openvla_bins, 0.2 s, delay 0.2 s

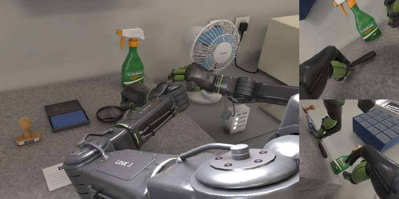R 84 -51 971, -68 13 72, -65 -55 -52, 24, tips 15 27 124, 23 67 126, 6 66 125, -10 41 66, -21 39 60. L -55 26 909, -34 58 74, 60 74 -30, 0, tips 15 -40 126, 16 -54 126, 7 -45 63, -10 -43 56, -22 -41 51. Camera 531, 4 -85 -52

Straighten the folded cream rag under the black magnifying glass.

128 128 128 128 128 128 63 128 128 128 128 128 128 128 128 128 128 128 128 128 128 128 128 128 128 135 125 134 1 128 128 128 128 128 128 128 128 128 128 128 128 128 128 128
